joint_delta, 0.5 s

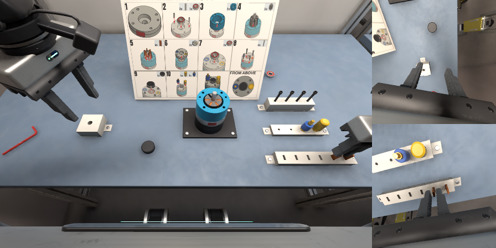R joints 91 98 -106 129 -99 79 32, 275 -389 53, -1 0 -100, -1 -100 0, 13. L joints 109 59 -94 132 -75 92 -38, 313 199 193, 0 0 -100, -93 36 0, 50. Torso joints 376. Base. Head 0 57. Camera 110 0 435, 54 0 -84, 0 -100 0

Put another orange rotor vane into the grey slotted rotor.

R491498492498489484502500 B500500500 E500500
